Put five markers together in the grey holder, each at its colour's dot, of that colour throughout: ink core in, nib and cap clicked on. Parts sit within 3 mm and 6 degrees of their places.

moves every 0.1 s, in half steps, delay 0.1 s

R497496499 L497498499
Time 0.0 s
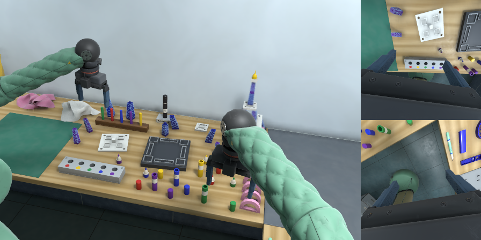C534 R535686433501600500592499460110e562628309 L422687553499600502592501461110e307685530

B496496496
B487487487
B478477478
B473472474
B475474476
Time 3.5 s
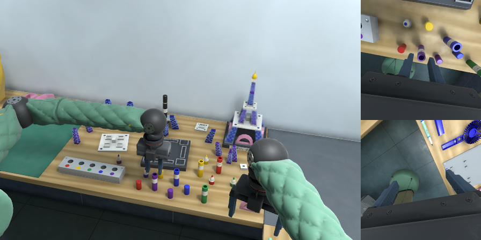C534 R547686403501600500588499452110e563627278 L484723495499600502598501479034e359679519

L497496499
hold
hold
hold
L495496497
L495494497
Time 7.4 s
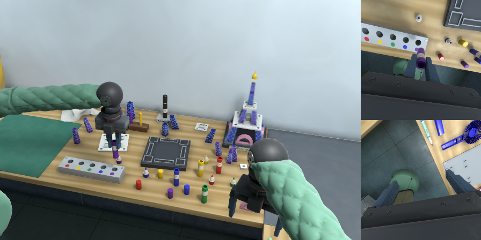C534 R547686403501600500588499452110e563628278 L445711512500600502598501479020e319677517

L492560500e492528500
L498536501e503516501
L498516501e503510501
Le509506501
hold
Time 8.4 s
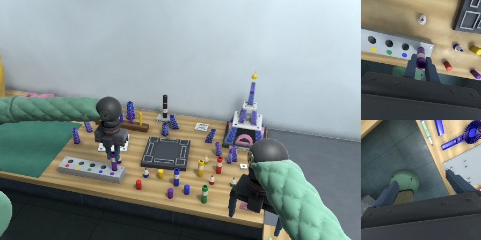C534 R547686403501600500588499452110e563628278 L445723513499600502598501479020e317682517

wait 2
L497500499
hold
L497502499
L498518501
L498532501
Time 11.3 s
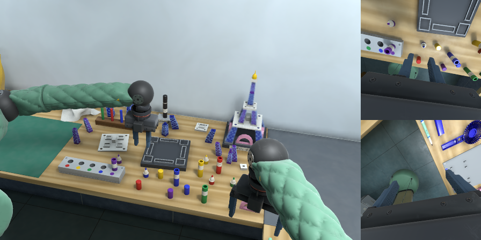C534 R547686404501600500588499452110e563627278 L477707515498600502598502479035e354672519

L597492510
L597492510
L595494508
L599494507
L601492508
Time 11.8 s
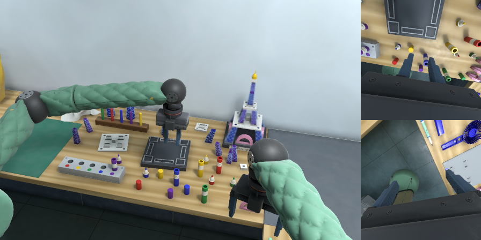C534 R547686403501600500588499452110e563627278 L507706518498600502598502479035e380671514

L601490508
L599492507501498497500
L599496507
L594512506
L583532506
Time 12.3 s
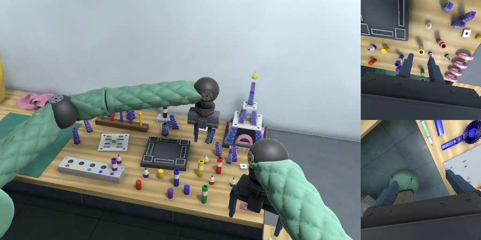C534 R547686403501600500588499452110e563627278 L533705520499600501598501480035e408669503

L563556506
L541570504
L518562503
L503540503
L498516501
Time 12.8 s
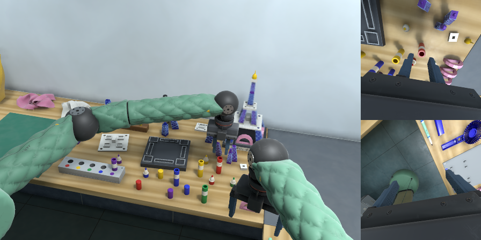C534 R547686404501600500588499452110e563627278 L546720521499600502598501480035e418676498

hold
hold
hold
L497512497
L496530495
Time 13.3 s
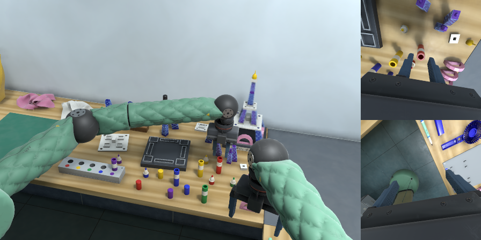C534 R547686403501600500588499452110e563627278 L546722521499600502598501479035e418677498

L497542497
L500544500
L497528499
L497508499
hold
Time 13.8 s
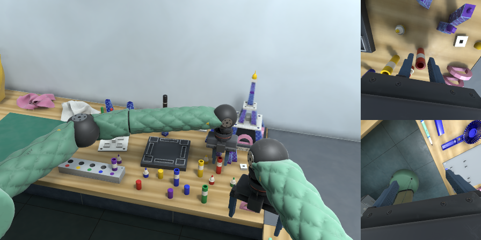C534 R547686403501600500588499452110e563627278 L546732520499600502598501479035e418682499

L497494499500500500466
hold
hold
hold
hold
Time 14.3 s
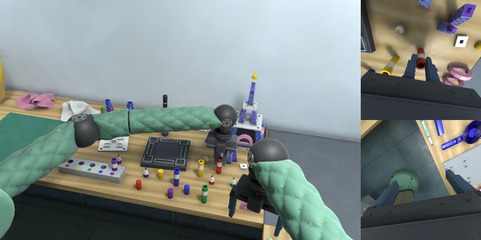C534 R547686403501600500588499452110e563627278 L546732520499600502598501479020e418682499

hold
L497486499
L497470499
L497444499
L493424498
L477406499
L458402498
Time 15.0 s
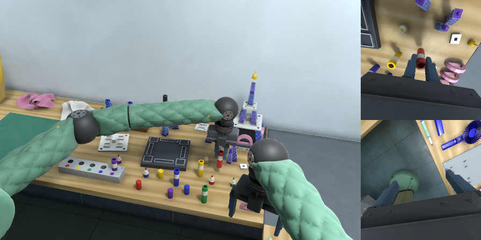C534 R547686403501600500588499452110e563627278 L544716520499600502598501479020e417674499

L429422501
L404448502
L388476503
L387490501
L385494502
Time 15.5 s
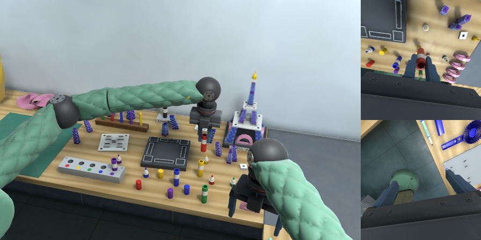C534 R547686403501600500588499452110e563627278 L520705521500600503598501479020e392669510

L384492503
L385494500
L381496501e400508523
L384498503e405506517
L385496502
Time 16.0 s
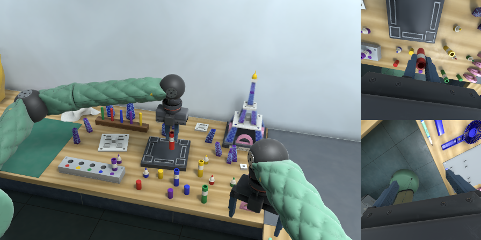C534 R547686403501600500588499452110e563627278 L493704522500600503598501479020e362670518

L387496500
L389494499
L386492498
L386492498
L385492500
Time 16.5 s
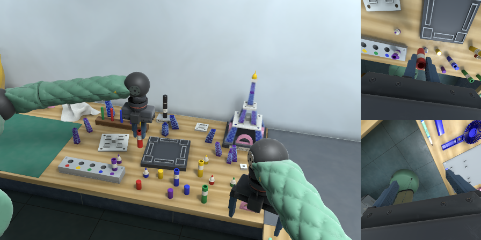C534 R547686403501600500588499452110e563628277 L463702522500600503598501479020e334672519

L382492503e397506486
L384494503e398506481
L385496500e403510478
L389498501e406512475
L394494502e410512472
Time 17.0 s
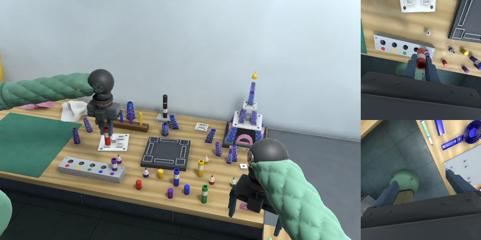C534 R547686403501600500588499452110e563628277 L432701523500600502598501479020e304674513

L391496500e410514467
L391506500e408512461
L402532501
L418558500
L448574500
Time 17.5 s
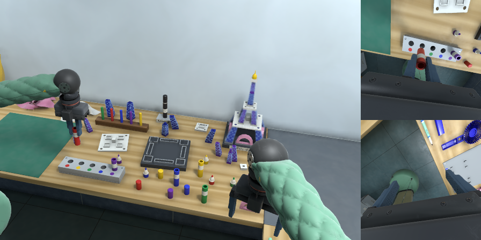C534 R547686403501600500588499452110e563628278 L405706523499600502598501479020e279678502

L475578499
L491562499
L496536499
L497514499
hold
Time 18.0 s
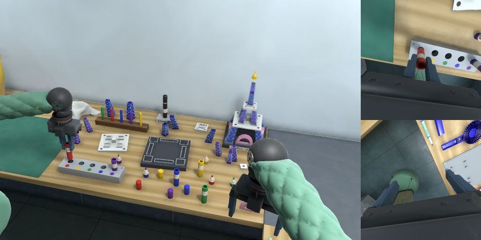C534 R547686404501600500588499452110e563628278 L400722524499600502598501479020e274684500

hold
hold
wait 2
L499498498
L502498499
hold
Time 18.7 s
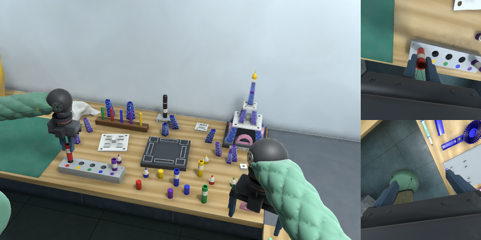C534 R547686403501600500588499452110e563628278 L400722524499600502598501479020e275684500

hold
hold
L497502497
L496506495
L496512495
L497516497
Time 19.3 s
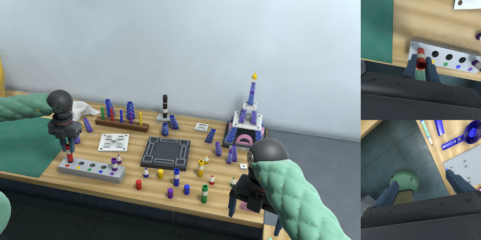C534 R547686403501600500588499452110e563628278 L400724523499600502598501479020e274685500

L497510499
hold
hold
L500512500
L500526500e506506500
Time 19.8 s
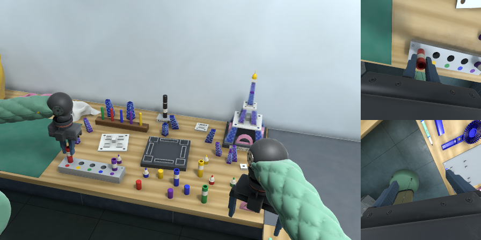C534 R547686403501600500588499452110e563628278 L400726523499600502598501479020e274686500

L500524500
L497512499500500500515
L497504499500500500511
hold
hold
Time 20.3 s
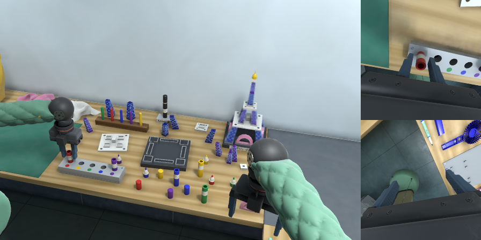C534 R547686403501600500588499452110e563628278 L400730523499600502598501479031e274686500

hold
hold
L499482498500500500503
L499464498
L508438498
L520420496
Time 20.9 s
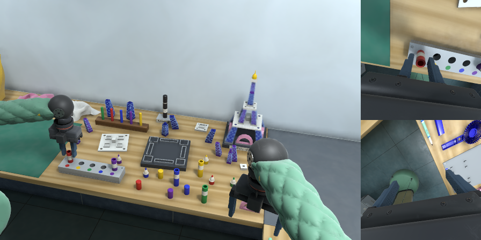C534 R547686403501600500588499452110e563628278 L400725523499600502598501479034e275684501

L544418495e553466530
L567432494
L586456494
L598478493
L603492493
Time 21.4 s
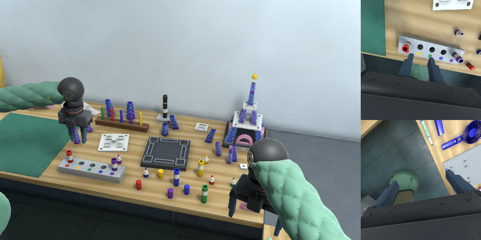C534 R547686403501600500588499452110e563628278 L417709522499600501598502479034e294678510

L605494493
L606492490e609492533
L600492490e604490526
L602492491e603492522
L601494496e604496518
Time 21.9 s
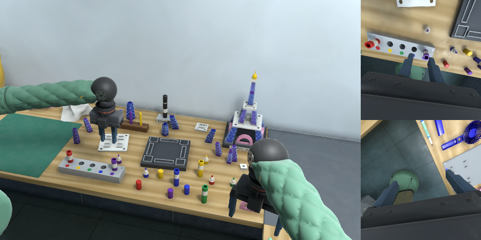C534 R547686403501600500588499452110e563628278 L446708520498600501598502480034e322675517

L603494495e611494514
L601496494
L600492492
L601490494
L603490493
